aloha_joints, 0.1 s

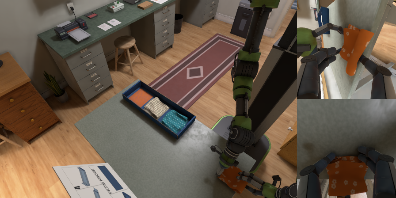R joints -30 18 63 -21 -45 -146, 572 30 16, 0 0 -100, -99 -10 0, 57, tips 0 -37 145, 12 36 146, -12 37 146. L joints 8 19 58 20 -79 -98, 572 132 45, 7 -86 -50, -4 50 -87, 50, tips 0 34 146, 12 -33 147, -12 -33 147. Torso joints 754. Base. Camera 1009 38 950, -41 -49 -77, -71 70 -7
[0.142, 0.327, 1.016, 0.355, -1.375, -1.705, 0.40, 0.000, 0.034, 0.146, 0.012, -0.033, 0.147, -0.012, -0.033, 0.147, -0.522, 0.318, 1.095, -0.368, -0.794, -2.547, 0.45, 0.000, -0.037, 0.145, 0.012, 0.036, 0.146, -0.012, 0.037, 0.146, 0.754, 0.000, 0.000, 0.000]

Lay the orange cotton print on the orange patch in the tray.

[0.135, 0.329, 1.015, 0.359, -1.376, -1.702, 0.40, 0.000, 0.034, 0.146, 0.012, -0.033, 0.147, -0.012, -0.034, 0.147, -0.521, 0.319, 1.092, -0.368, -0.792, -2.547, 0.46, 0.000, -0.038, 0.146, 0.012, 0.036, 0.146, -0.012, 0.036, 0.147, 0.754, 0.000, 0.000, 0.000]
